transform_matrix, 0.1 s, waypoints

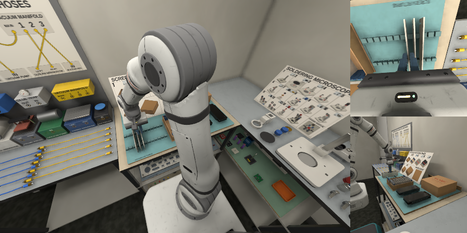R 437 150 75, 0 0 -100, 0 100 0, 8. Base. Head -23 46. Camera -3 119 612, 64 -27 -72, -39 -92 0
matrix: -1.000 0.002 -0.001 0.437 0.002 1.000 0.000 0.150 0.001 0.000 -1.000 0.075; gripper: 0.008
base: 0.000 0.000 0.000
head: -0.399 0.809

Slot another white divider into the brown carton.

matrix: -1.000 0.009 -0.001 0.436 0.009 1.000 0.001 0.149 0.001 0.001 -1.000 0.066; gripper: 0.009
